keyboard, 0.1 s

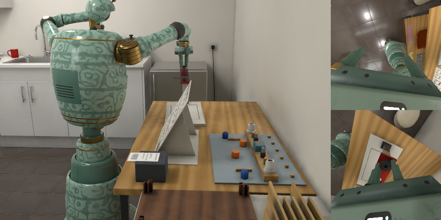R 111 346 2146, 0 100 0, 82 0 58, 28. L -444 240 2233, 0 100 0, 84 0 -54, 110. Base. Camera 609, 0 28 96, 100 2 0

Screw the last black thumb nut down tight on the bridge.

R> e3 x28
